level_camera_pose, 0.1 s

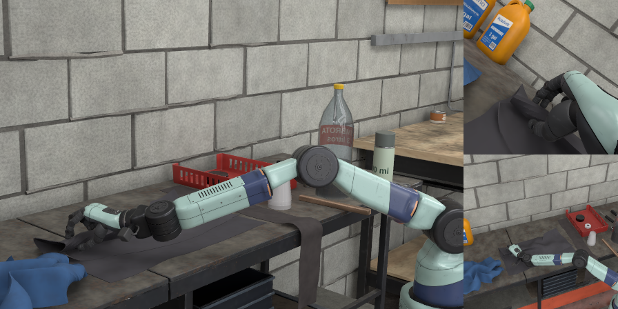R -363 585 1636, -65 72 23, -68 -69 24, 25, tips 15 24 124, 24 63 126, 6 65 125, -10 40 67, -22 39 59. Camera 1524, 1 22 98, 100 -2 0
R409646659435572523432431524025t500500500i500500500m500500500r500500500l500500500

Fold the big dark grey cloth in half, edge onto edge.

R409647659435572523432431523016t500505500i499494500m500495500r500500499
